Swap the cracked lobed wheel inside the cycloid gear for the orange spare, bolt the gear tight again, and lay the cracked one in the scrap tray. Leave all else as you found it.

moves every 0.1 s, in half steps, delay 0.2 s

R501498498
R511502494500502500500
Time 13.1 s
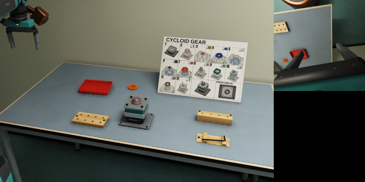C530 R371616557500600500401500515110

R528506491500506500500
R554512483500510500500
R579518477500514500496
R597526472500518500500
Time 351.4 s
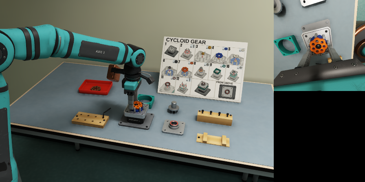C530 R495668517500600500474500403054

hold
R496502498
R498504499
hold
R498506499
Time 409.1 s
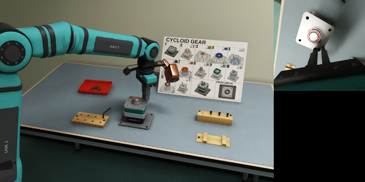C530 R509663522500600500458500591014

R498498499500380500500
R498498499500368500500
R498496499501364498500
R498496499500364500500
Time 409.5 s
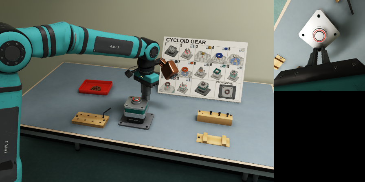C530 R508663522500600500426500567014

R497496497500364500500
R499498497500364500500
R499498497502364501500
R498498499502364501500
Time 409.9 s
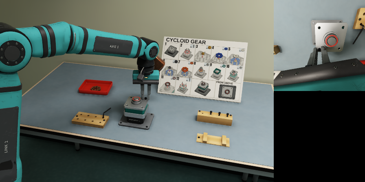C530 R508663522500600499400500494014

R498498499499364502500
R498498499500364500500
R498498499500364500500
R496496498500364500500
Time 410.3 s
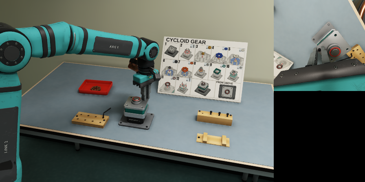C530 R509663521500600500435500424014

R498496499500364500500
R498496499500370500500
R498498499500408500500
hold
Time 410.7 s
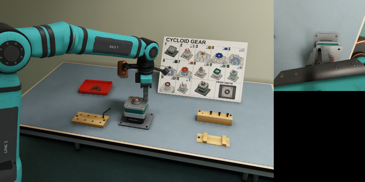C530 R509663521500600500510500400014

R498498499498484499500
R498496499498496499486
hold
hold
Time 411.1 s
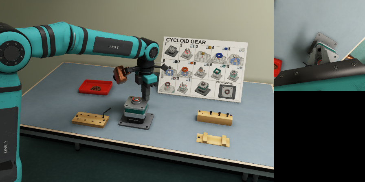C530 R509663522500600500548500412014

hold
R498496499500508500500
R498496499500544500500
R498496499500586500500
R498496499500616500500
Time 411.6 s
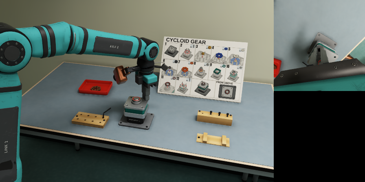C530 R509663522500600500548500412009

R496496498502628501500
R496496498503630499500
R498496499503632499500
R498496499501632498500
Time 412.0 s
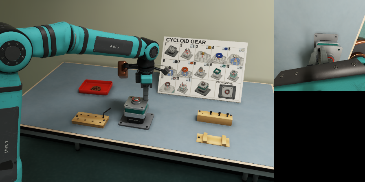C530 R509663521500600499492499400009

R498496499500632500500
R498496499501632498500
R498496499501632498500
R498496499501632498500
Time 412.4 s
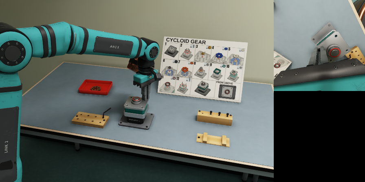C530 R509663521500600499425499434009

R498496499501632498500
R498498499501632498500
R498498499501632498500
R498498499501632498500
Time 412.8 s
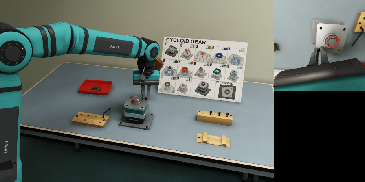C530 R508663522499600500400499506009

R498498499500632500500
R498498499500632500500
R498498499498632499500
R498498499498632499500
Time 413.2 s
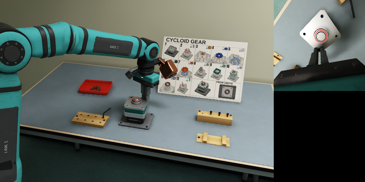C530 R508663522500600500434500575009

R498498499498632499500
R498498499500632500500
R498498499500632500500
R498498499500632500500
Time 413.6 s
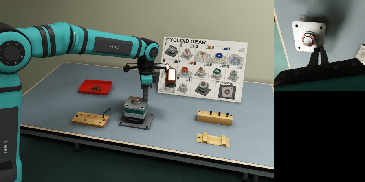C530 R508663522500600500505500600009

R498498499500632500500
R498498499500632500500
R498498499500632500500
R499498497499632502500
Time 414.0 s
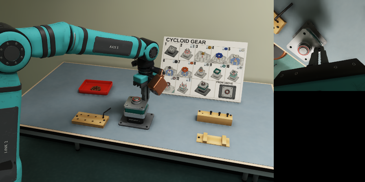C530 R509663522500600500574500567009

R499498497500632500500
R499498497500632500500
R499498497500626500500
R498498499502590501500
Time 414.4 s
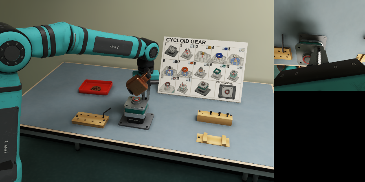C530 R509663522500600500600500496009

hold
hold
R498498499500504500500
hold
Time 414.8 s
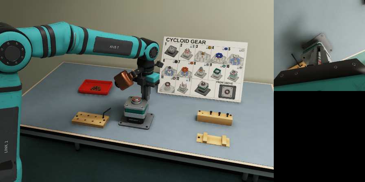C530 R509663522500600500582500442009

hold
hold
R499498497500500500514
R499498497500500500505
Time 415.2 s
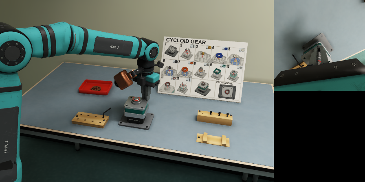C530 R509663522500600500581500441009

hold
hold
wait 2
R498496499500456500500
R498496499500412500500
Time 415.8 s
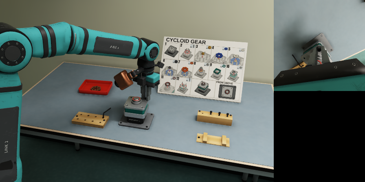C530 R509663521500600500581500441014

R498496499500380500500
R496498498500372500500
R496498498500368500500
R498496499500368500500
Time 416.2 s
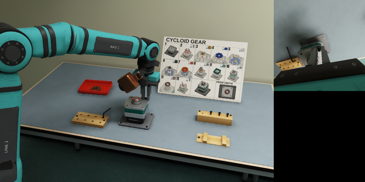C530 R509663522500600500597500476014

R498496499501368498500
R498496499501368498500
R498496499501368498500
R498496499500368500500
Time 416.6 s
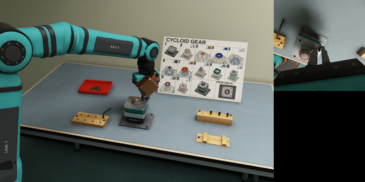C530 R509663522500600500586501551014

R498498499500368500500
R496498498500368500500
R496498498500368500500
R496496498503368499500
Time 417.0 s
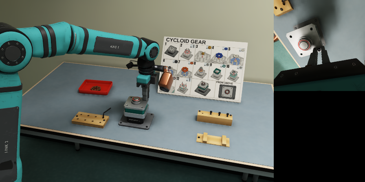C530 R509663522500600500526500597014

R499496497503368499500
R499496497502368501500
R499498497500368500500
R498498499500368500500
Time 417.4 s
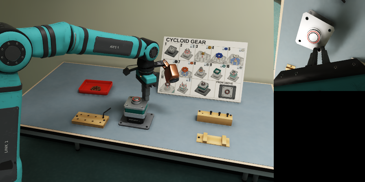C530 R508663522500600500450500587014

R498496499500368500500
R498496499502368501500
R498496499502368501500
R499496497502368501500
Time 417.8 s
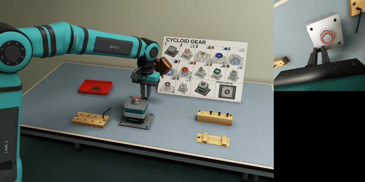C530 R508663522500600500404500527014

R497496497500368500500
R498498499500368500500
R498498499500368500500
R500498500500368500500
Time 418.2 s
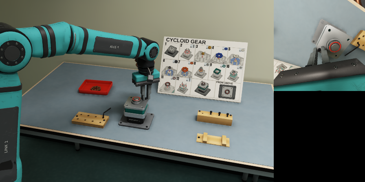C530 R508663521500600500413500451014

R498496499500368500500
R498496499500368500500
R498496499500368500500
R498498499499374502500
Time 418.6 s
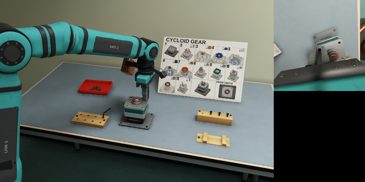C530 R509663522500600500472500404014

R498498499499410502500
hold
hold
R499496497500498500486
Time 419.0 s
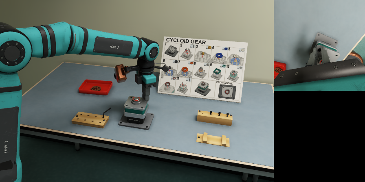C530 R509663522500600500542500409014

hold
R499496497501500498500
hold
R498496499500506500500
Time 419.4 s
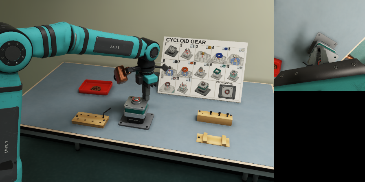C530 R509663522499600500548500412009

R498496499500544500500
R498496499500586500500
R498496499500616500500
R498496499500628500500
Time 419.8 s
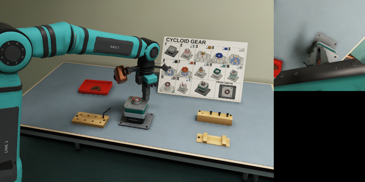C530 R509663522499600500542500409009

R498496499501630498500
R498496499501632498500
R498496499501632498500
R498496499501632498500
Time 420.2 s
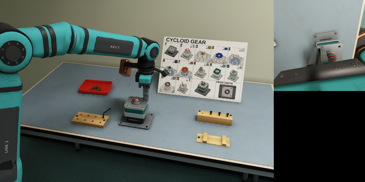C530 R509663521499600499473499404009

R498496499501632498500
R498496499501632498500
R497496501501632498500
R497496501501632498500
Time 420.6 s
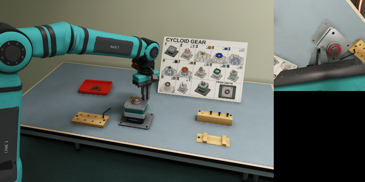C530 R509663521500600499413499450009

R499496502501632498500
R499496502501632498500
R499496502501632498500
R500496500501632498500
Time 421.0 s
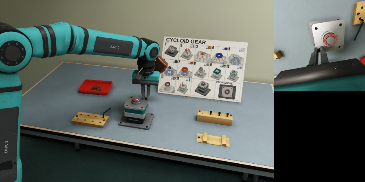C530 R508663521499600500403499526009

R500496500501632498500
R500496500501632498500
R500496500498632499500
R501496498498632499500
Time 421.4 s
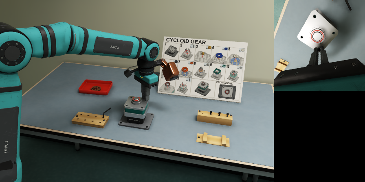C530 R508663522500600500449500586009

R501496498498632499500
R501496498501632498500
R501496498501632498500
R500496500500632500500
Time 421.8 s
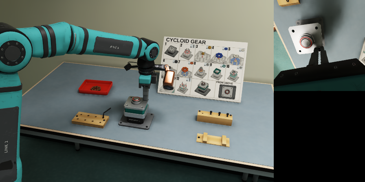C530 R509663522500600500525500597009

R498496499500632500500
R498496499500632500500
R498496499500632500500
R499496497500632500500
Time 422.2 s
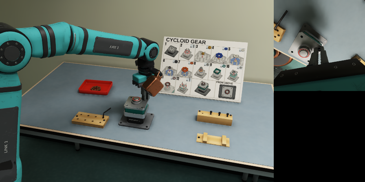C530 R509663522500600500586500552009

R499496497500632500500
R499496497500626500500
R499496497500590500500
hold
